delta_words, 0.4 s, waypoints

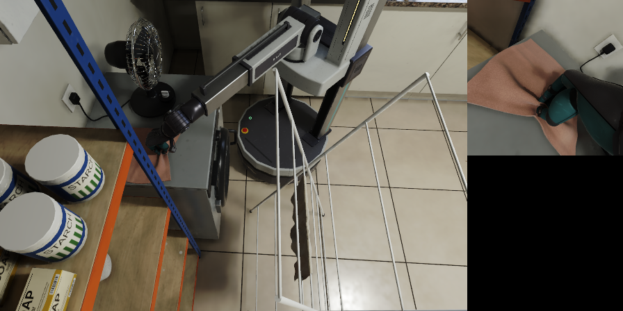R -320 1045 607, 1 100 1, -100 1 8, 2, tips 15 34 122, 21 52 120, 4 51 123, -12 48 120, -28 52 107. Camera 1911, -1 87 49, 100 2 0

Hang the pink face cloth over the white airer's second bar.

R up 15 near 1 tipaway 0 close 2t506539478i498479490m500488494r500501500l500498500
